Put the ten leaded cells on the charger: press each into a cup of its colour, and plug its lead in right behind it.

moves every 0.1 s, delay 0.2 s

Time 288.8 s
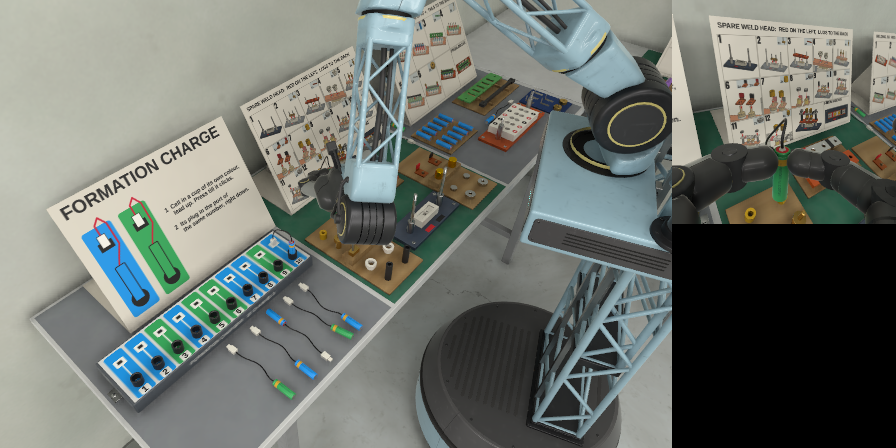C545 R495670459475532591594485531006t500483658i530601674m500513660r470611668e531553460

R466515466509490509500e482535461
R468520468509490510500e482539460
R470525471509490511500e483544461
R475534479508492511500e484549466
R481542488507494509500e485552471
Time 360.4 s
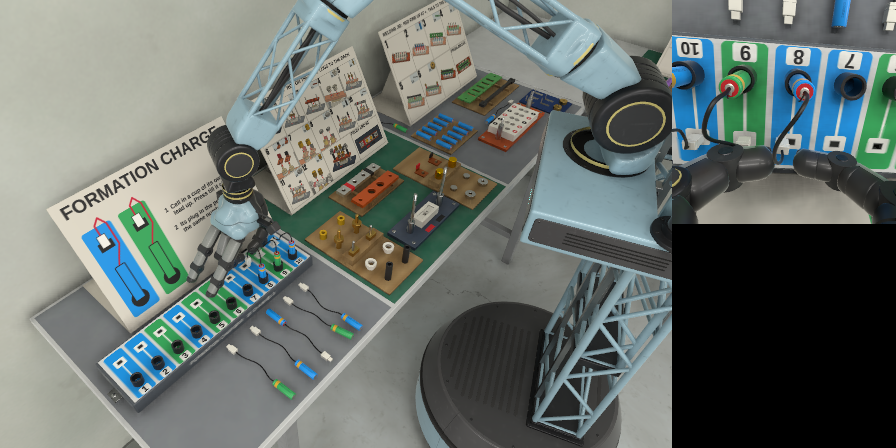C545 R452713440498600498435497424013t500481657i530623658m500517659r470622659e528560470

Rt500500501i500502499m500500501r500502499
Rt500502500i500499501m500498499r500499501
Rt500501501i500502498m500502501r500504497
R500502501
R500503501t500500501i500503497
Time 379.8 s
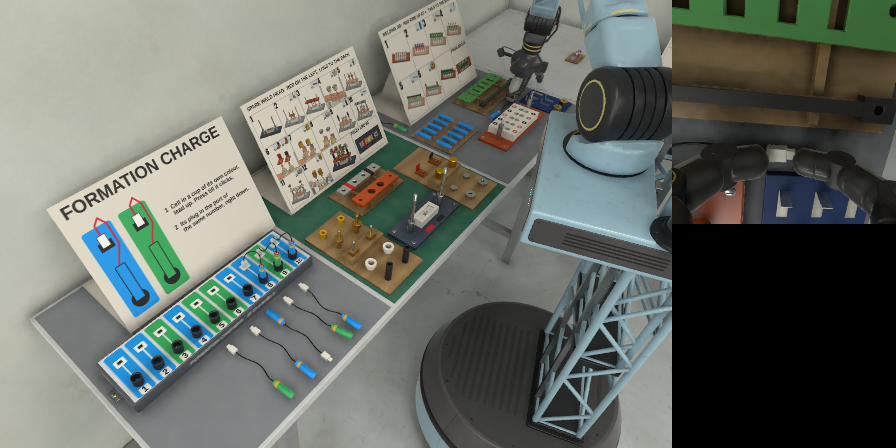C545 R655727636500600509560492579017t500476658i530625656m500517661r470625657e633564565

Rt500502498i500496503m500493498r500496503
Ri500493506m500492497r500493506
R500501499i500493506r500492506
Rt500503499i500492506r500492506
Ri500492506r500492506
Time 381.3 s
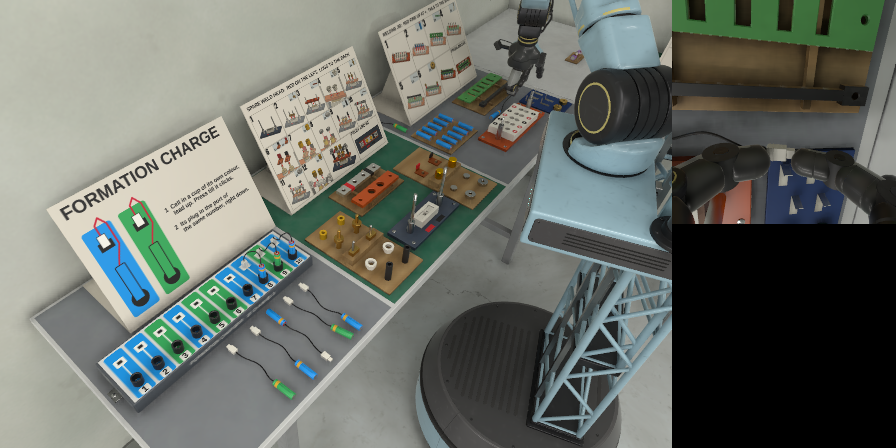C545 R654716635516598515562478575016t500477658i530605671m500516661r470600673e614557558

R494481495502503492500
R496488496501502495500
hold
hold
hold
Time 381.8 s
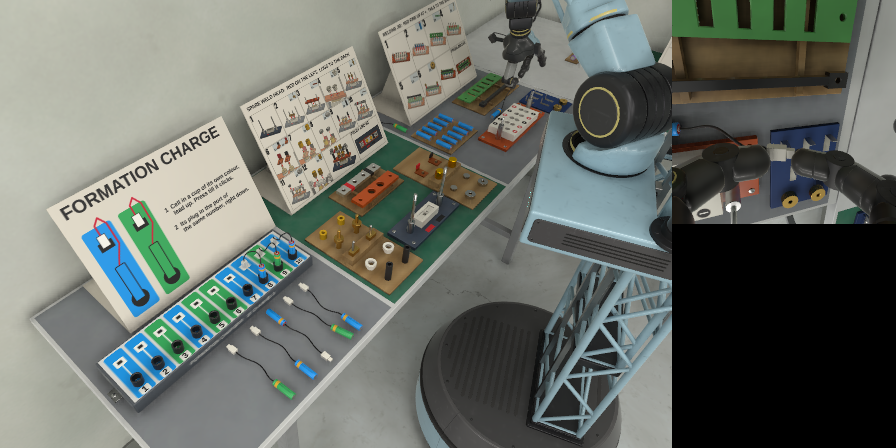C545 R652708632526595517563470571016t500477658i530601673m500516661r470600673e599555553

R499500500500500499500
hold
R500499500
R499494497501501498500
R495487494502502496500
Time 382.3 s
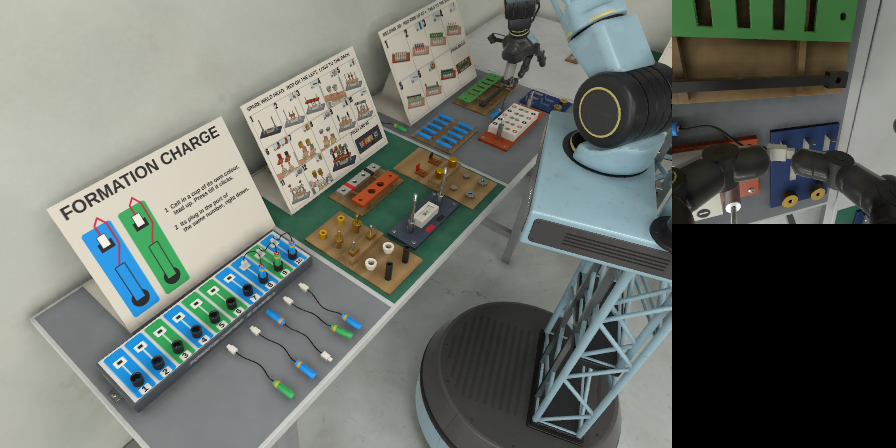C545 R651708632527595517563469572016t500477658i530601673m500516661r470600673e598556553

R491482492503502494500
R491481491503501493500
R491482490502501494500
R491483490502502494500
R491484489502502494500
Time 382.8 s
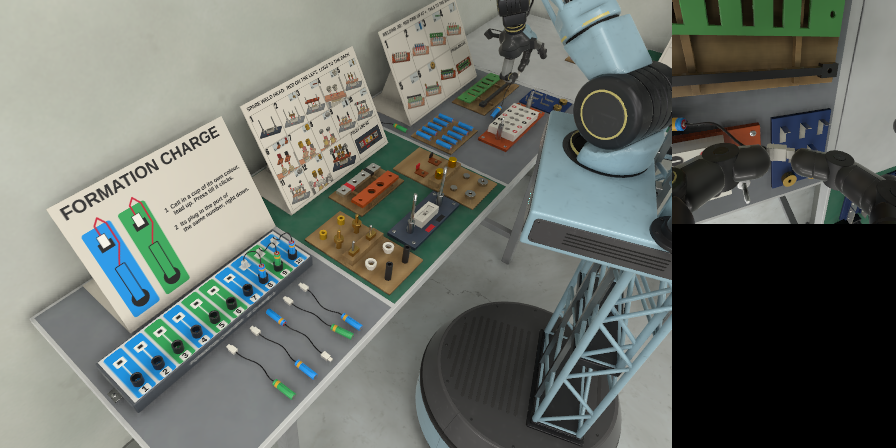C545 R648700629536591520562461568016t500477658i530601673m500516661r470600673e584553545

R489486488502502494500
R489486487502501494500
R489487487502501494500
R489488487502501495500
R488489487501501496500
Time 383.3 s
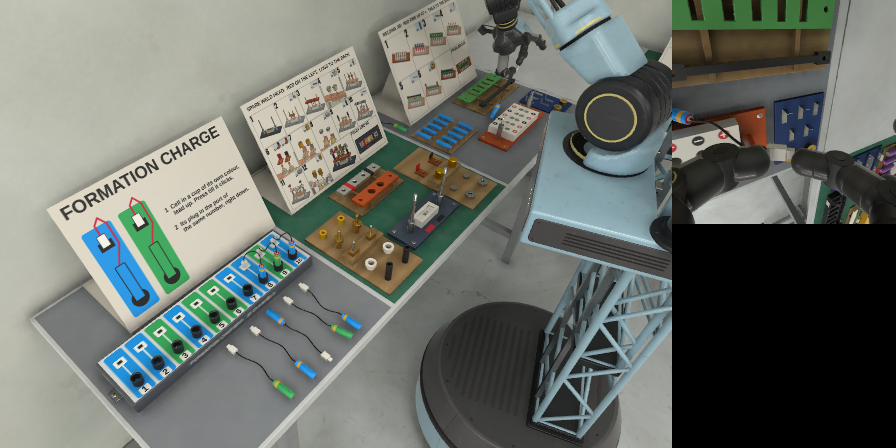C545 R643692622545586523559452565016t500477658i530601673m500516661r470600673e568553534

R488490486501501496500
R487492485501501496500
R486495484501501496500
R487496484500501496500
R487497484500501497500
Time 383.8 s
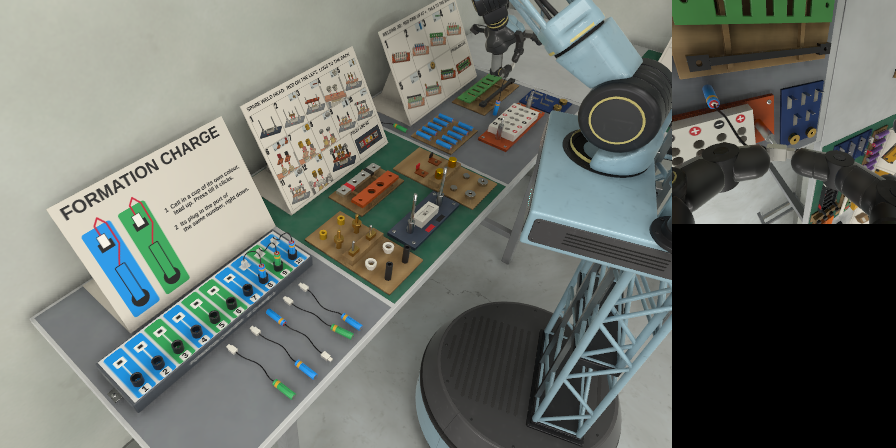C545 R636687615551582524557446562016t500477658i530601673m500516661r470600673e555555522

R487496484501501498500
R488493486501501498500
R490489488500501498500
R492485491500500498500
R495481494
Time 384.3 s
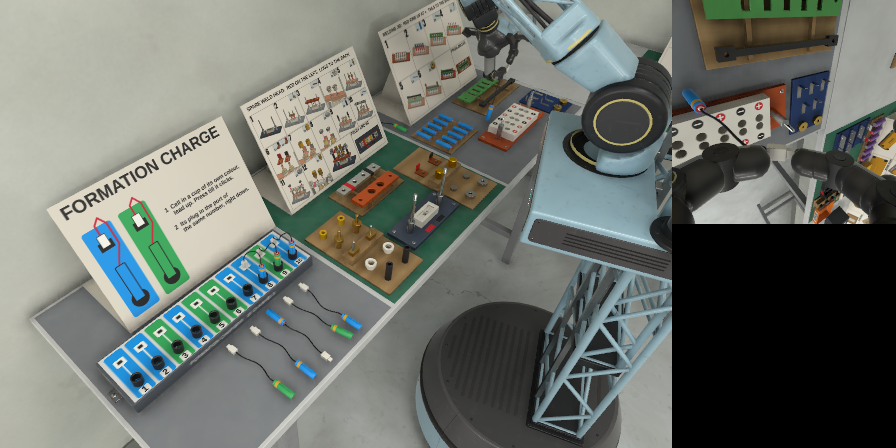C545 R630683607555580524555443561016t500477658i530601673m500516661r470600673e546556512

R497484497500500499500
R499489499
R500495500
R500497500
R500499500
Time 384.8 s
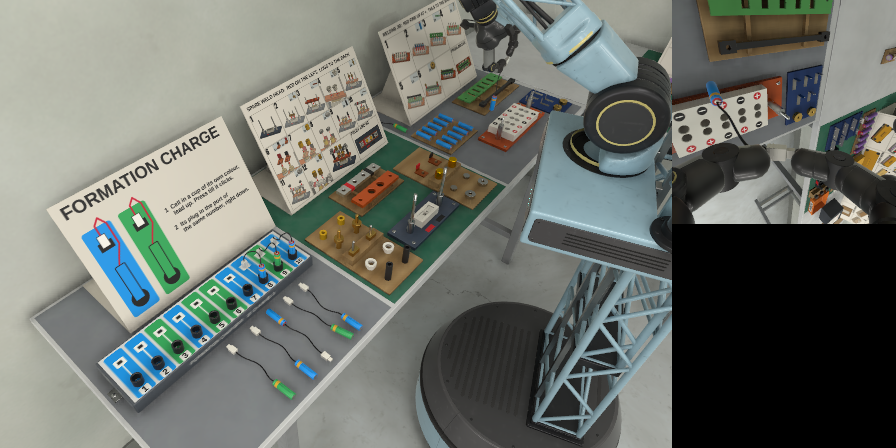C545 R628676605556579525555442561016t500477658i530601673m500516661r470600673e545553506

hold
hold
hold
hold
hold
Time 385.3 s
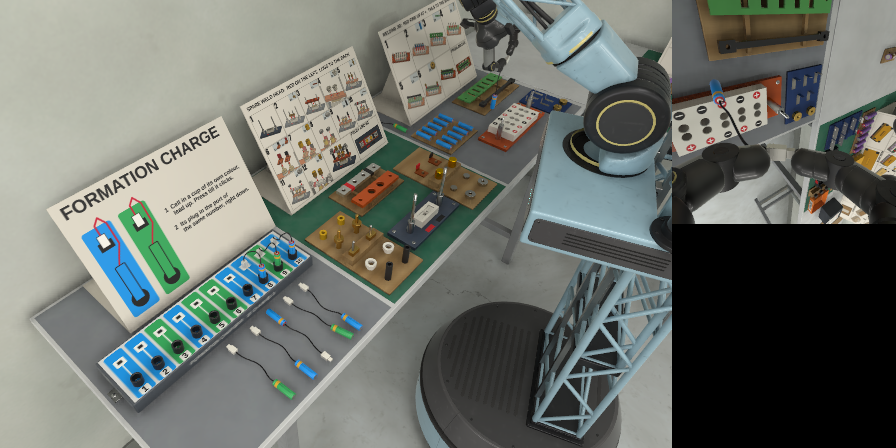C545 R628676605556579525554442561016t500477658i530601673m500516661r470600673e545553506

hold
hold
hold
hold
hold
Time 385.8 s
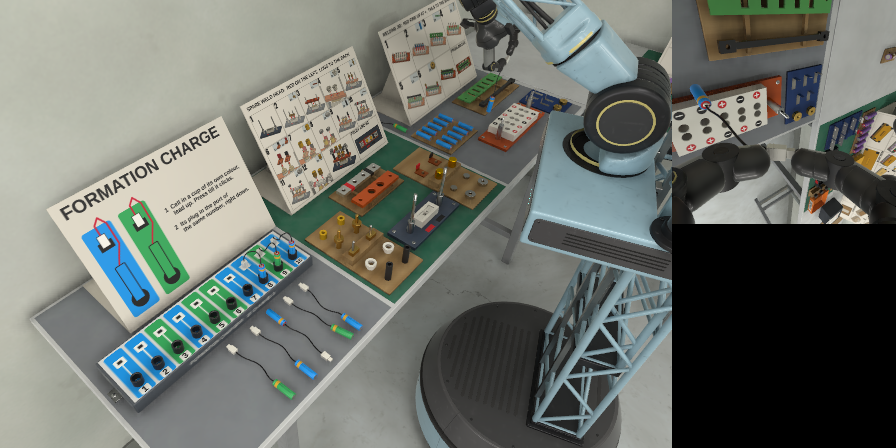C545 R628676605556579525554442561016t500477658i530601673m500516661r470600673e545553506

hold
hold
hold
hold
hold
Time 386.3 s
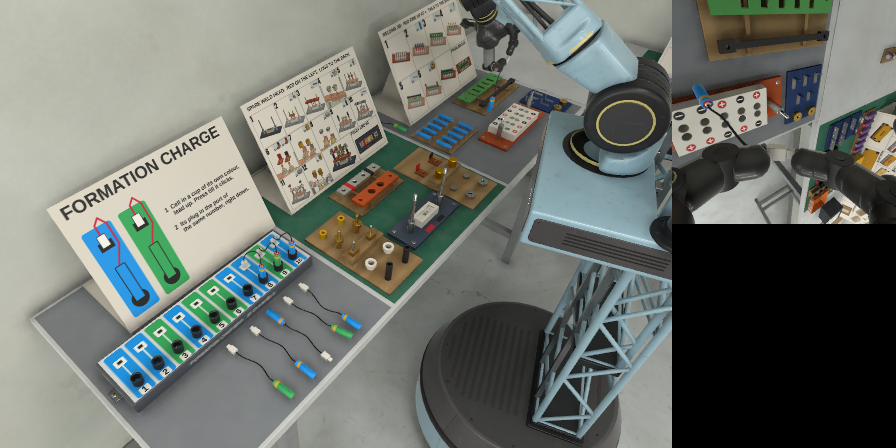C545 R628676605556579525554442561016t500477658i530601673m500516661r470600673e545553506

hold
hold
hold
hold
hold
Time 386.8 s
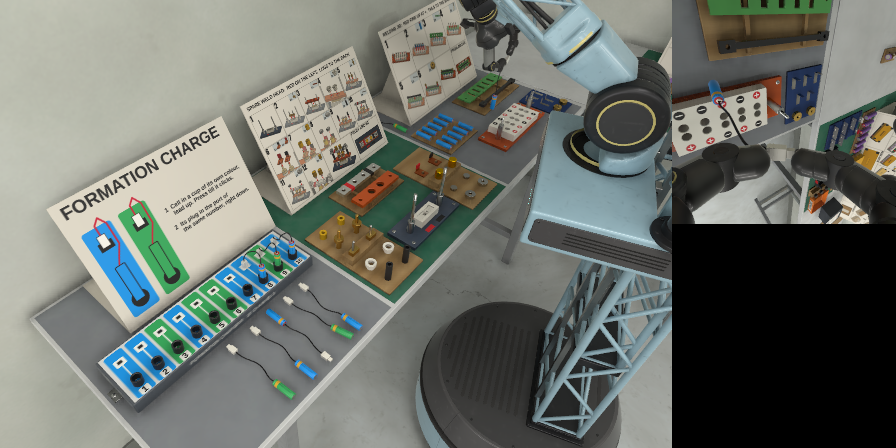C545 R628676605556579525554442561016t500477658i530601673m500516661r470600673e545553506

hold
hold
hold
hold
hold
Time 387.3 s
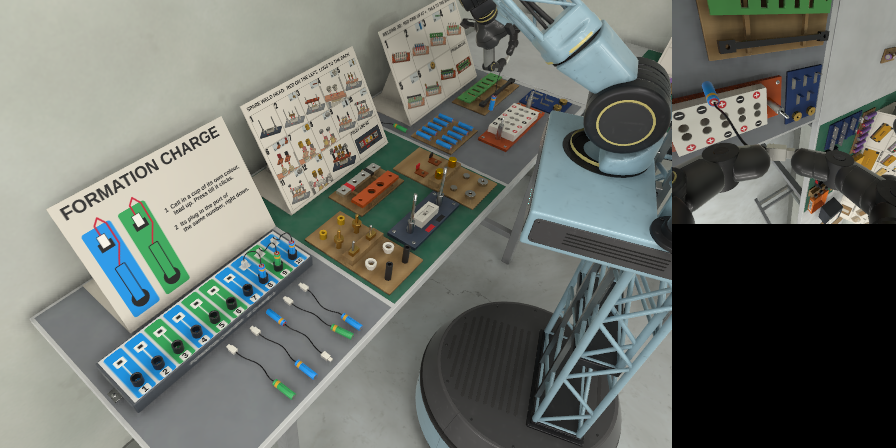C545 R628676605556579525554442561016t500477658i530601673m500516661r470600673e545553506

hold
hold
hold
hold
hold
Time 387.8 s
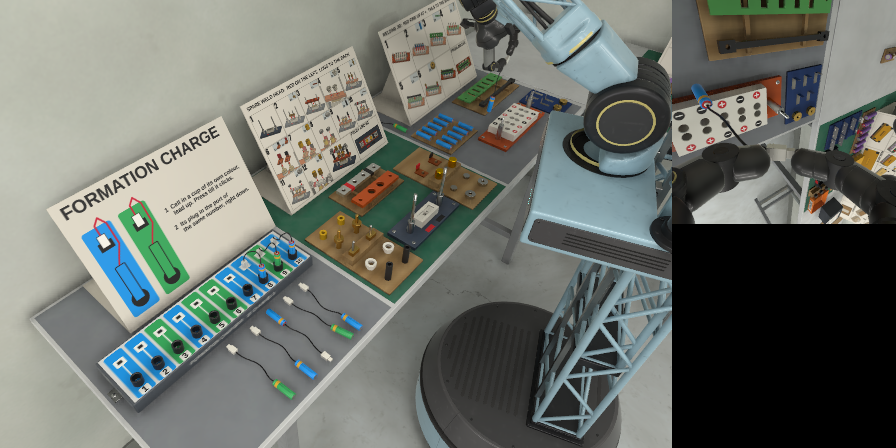C545 R628676605556579525554442561016t500477658i530601673m500516661r470600673e545553506

hold
hold
hold
hold
hold
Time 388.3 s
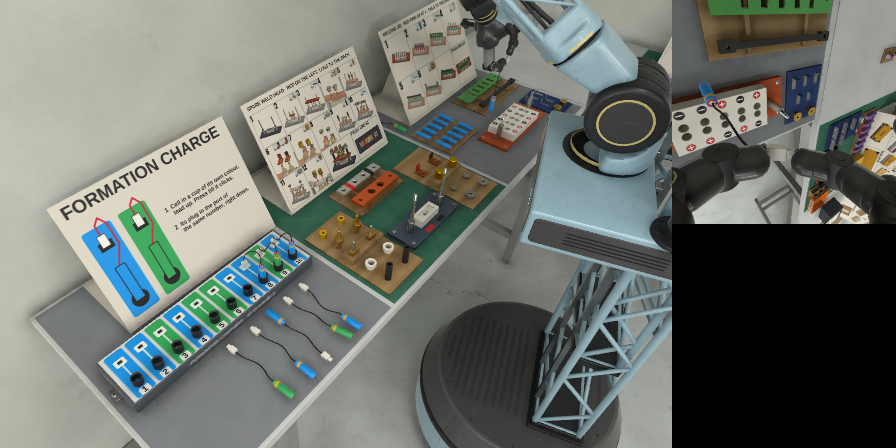C545 R628676605556579525554442561016t500477658i530601673m500516661r470600673e545553506

hold
hold
hold
hold
hold
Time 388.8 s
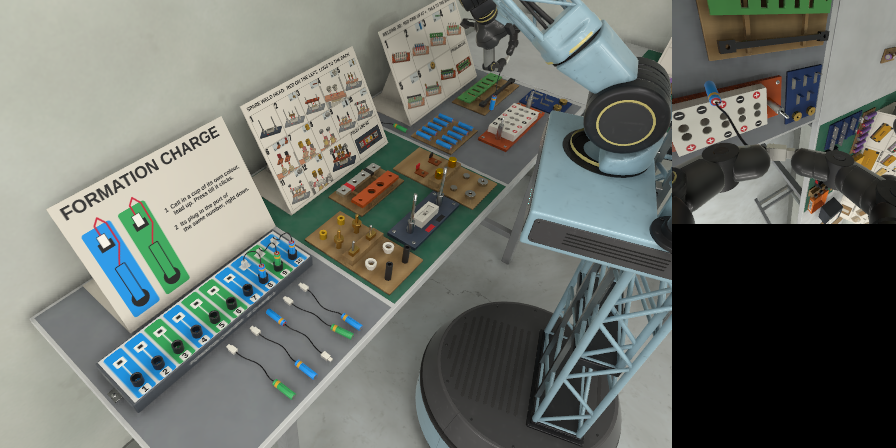C545 R628676605556579525554442561016t500477658i530601673m500516661r470600673e545553506

hold
hold
hold
R498499497500501500500
R495499494500502500500
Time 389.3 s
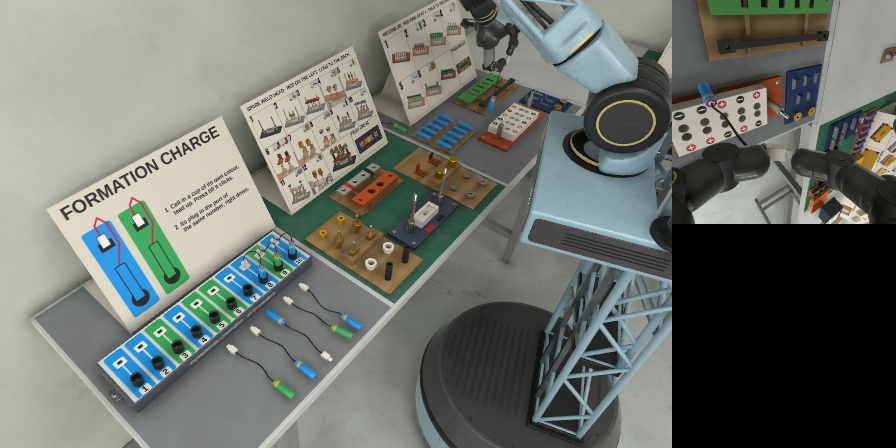C545 R628676605556579525555442561016t500477658i530601673m500516661r470600673e545553506

R490498488500503500500
R488497483500504500500
R487496481500505500500
R486496481500505500500
R486497481499505500500
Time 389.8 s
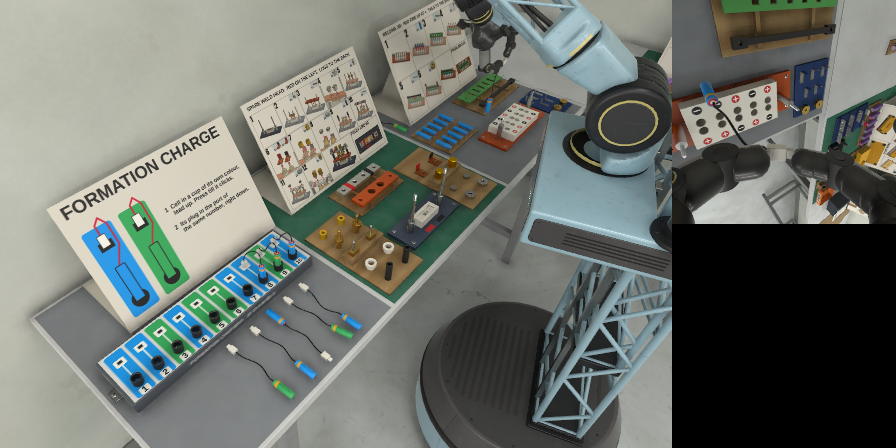C545 R623675598557579522558442557016t500477658i530601673m500516661r470600673e541553499

R487497480499504500500
R487498480500504500500
R487499480500505500500
R487500480499505499500
R488501480499504499500
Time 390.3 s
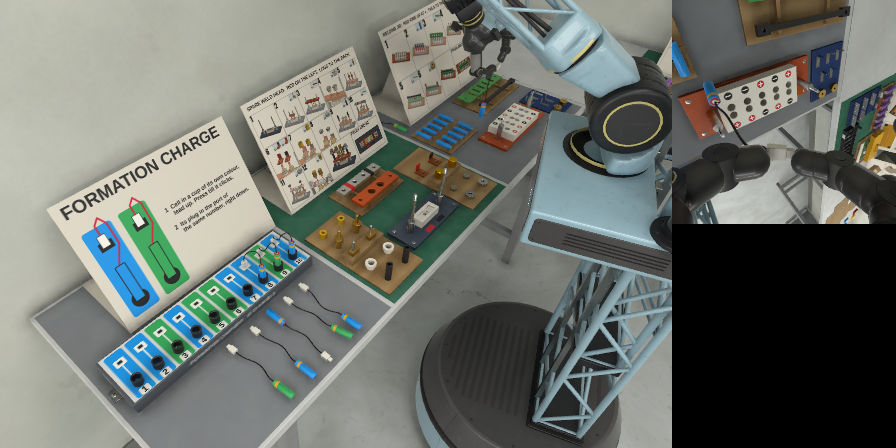C545 R616674588559579517563442552016t500477658i530601673m500516661r470600673e536554488

R489501480500504500500
R490500479500504500500
R491500479499504500500
R491501479499504500500
R492502478500504500500
